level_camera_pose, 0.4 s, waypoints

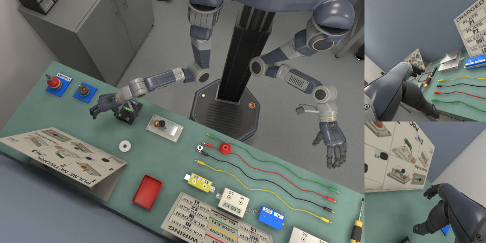R -371 1079 428, -38 92 -9, -89 -39 -23, 79, tips 15 0 125, 24 93 125, 7 94 126, -10 41 65, -22 39 59. L 534 989 221, 8 87 -49, -13 50 86, 96, tips 15 12 123, 21 -106 124, 4 -106 125, -13 -107 122, -28 -104 102. Base. Camera 1181, -2 94 34, 100 2 0
R407770357462592491411461477079t500500500i500500500m500500500r500500500l500500500 L633747305508587451487550586096t500500500i500500500m500500500r500500500l500500500 B500500500

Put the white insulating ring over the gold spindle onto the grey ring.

R437770329451586487417450478079r500499501 L634747305
